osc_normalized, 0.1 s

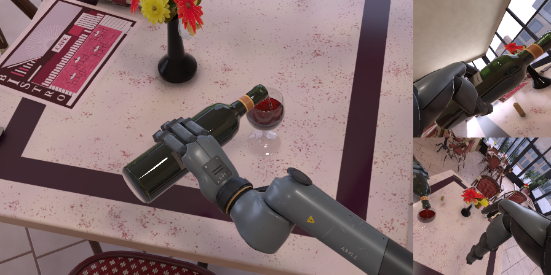R 572 -222 366, 0 0 -100, 100 0 0, 96, tips 17 -13 122, 29 106 123, 6 107 125, -18 107 121. L 743 117 149, 66 -48 -58, -49 30 -82, 60, tips 17 -10 123, 27 -87 125, 6 -87 125, -16 -88 121. Camera 506 805 1099, 17 -59 -79, -97 -23 -3

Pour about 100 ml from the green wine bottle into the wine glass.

[0.000, 0.000, 0.000, 0.000, 0.000, 0.000, -1.00, 0.000, 0.000, 0.000, 0.000, 0.000, 0.000, 0.000, 0.000, 0.000, 0.000, 0.000, 0.000, 0.000, 0.000, 0.000, 0.000, 0.000, 0.000, 0.05, 0.000, 0.000, 0.000, 0.000, 0.000, 0.000, 0.000, 0.000, 0.000, 0.000, 0.000, 0.000]
